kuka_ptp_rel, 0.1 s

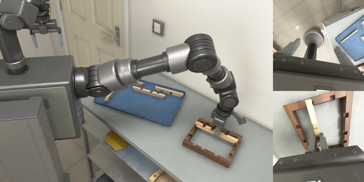R joints 29 121 -98 89 -25 27 26, 32 -780 70, 0 1 -100, -74 67 0, 11. L joints 144 -6 -122 93 -47 52 -165, 457 -22 340, 0 0 -100, 0 -100 0, 110. Torso joints 783. Base. Camera -700 -297 938, 77 -11 -62, -13 -99 1

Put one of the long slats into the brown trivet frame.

R: PTP_REL {A1 0.19, A2 -0.34, A3 -0.34, A4 -0.23, A5 0.18, A6 -0.13, A7 0.02}
R: GRIP(0.0)
